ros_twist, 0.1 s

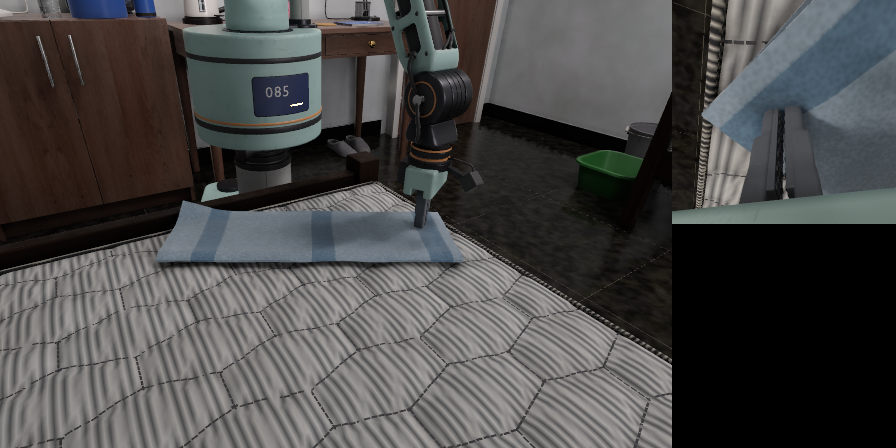R 629 38 548, 0 0 -100, 50 -87 0, 3. Camera 1078 -413 914, -74 46 -50, 52 86 2

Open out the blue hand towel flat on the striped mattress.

twist: {linear: {x: -0.006, y: 0.000, z: 0.002}, angular: {x: 0.00, y: 0.00, z: 0.00}}
gripper: {position: 0.007}
